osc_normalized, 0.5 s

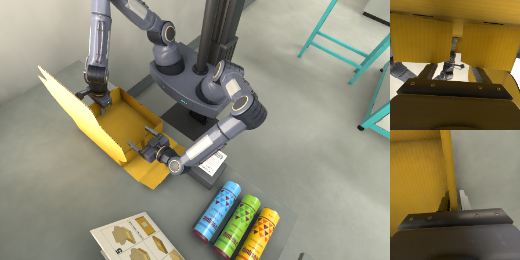R 497 -180 21, 16 -9 -98, -2 -100 8, 22. L 501 86 93, -1 -98 -21, 100 -1 0, 84. Base. Camera 785 490 927, -47 -26 -84, -62 78 11

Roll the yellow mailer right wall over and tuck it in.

[0.002, -0.021, 0.001, -0.069, -0.009, -0.007, 0.18, 0.001, 0.003, 0.000, 0.000, 0.000, 0.000, -0.54, 0.000, 0.000, 0.000]
